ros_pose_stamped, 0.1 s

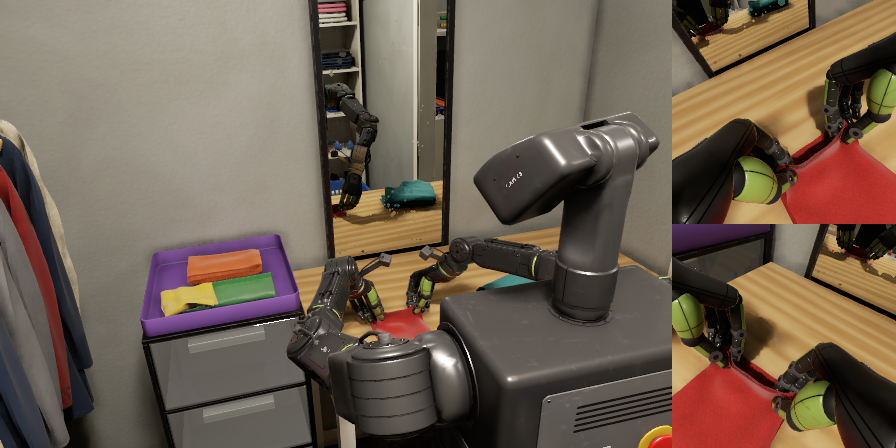R 670 -36 835, -18 35 -92, 97 24 -9, 0, tips 16 41 123, 21 55 125, 4 52 125, -12 49 122, -28 51 110. L 669 60 834, -16 -36 -92, -97 20 9, 0, tips 18 -43 123, 22 -55 126, 4 -51 125, -13 -47 122, -27 -50 109. Base. Camera -412 358 1580, 90 -17 -40, -21 -98 -6
right_pose: {position: {x: 0.6697, y: -0.0362, z: 0.8348}, orientation: {x: -0.611, y: -0.766, z: -0.085, w: 0.183}}
right_gripper: {position: 0.0000}
right_thumb: {thumb_x: 0.0160, thumb_y: 0.0412, thumb_z: 0.1233}
right_index: {index_x: 0.0215, index_y: 0.0546, index_z: 0.1253}
right_middle: {middle_x: 0.0042, middle_y: 0.0520, middle_z: 0.1248}
right_ring: {ring_x: -0.0122, ring_y: 0.0486, ring_z: 0.1220}
right_little: {little_x: -0.0277, little_y: 0.0508, little_z: 0.1097}
left_pose: {position: {x: 0.6685, y: 0.0597, z: 0.8338}, orientation: {x: 0.624, y: -0.754, z: 0.089, w: 0.182}}
left_gripper: {position: 0.0000}
left_thumb: {thumb_x: 0.0183, thumb_y: -0.0432, thumb_z: 0.1235}
left_index: {index_x: 0.0217, index_y: -0.0552, index_z: 0.1259}
left_middle: {middle_x: 0.0036, middle_y: -0.0512, middle_z: 0.1250}
left_ring: {ring_x: -0.0127, ring_y: -0.0472, ring_z: 0.1220}
left_little: {little_x: -0.0273, little_y: -0.0496, little_z: 0.1094}
base: {forward: 0.0000, left: 0.0000, turn_left: 0.000}

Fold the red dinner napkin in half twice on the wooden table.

right_pose: {position: {x: 0.6738, y: -0.0355, z: 0.8292}, orientation: {x: -0.611, y: -0.766, z: -0.085, w: 0.183}}
right_thumb: {thumb_x: 0.0160, thumb_y: 0.0464, thumb_z: 0.1214}
right_index: {index_x: 0.0211, index_y: 0.0510, index_z: 0.1241}
right_middle: {middle_x: 0.0043, middle_y: 0.0504, middle_z: 0.1241}
right_ring: {ring_x: -0.0122, ring_y: 0.0485, ring_z: 0.1220}
left_pose: {position: {x: 0.6724, y: 0.0603, z: 0.8283}, orientation: {x: 0.625, y: -0.754, z: 0.090, w: 0.182}}
left_thumb: {thumb_x: 0.0166, thumb_y: -0.0573, thumb_z: 0.1177}
left_index: {index_x: 0.0200, index_y: -0.0448, index_z: 0.1217}
left_middle: {middle_x: 0.0047, middle_y: -0.0484, middle_z: 0.1231}
left_ring: {ring_x: -0.0127, ring_y: -0.0471, ring_z: 0.1221}
base: {forward: 0.0001, left: 0.0000, turn_left: 0.000}
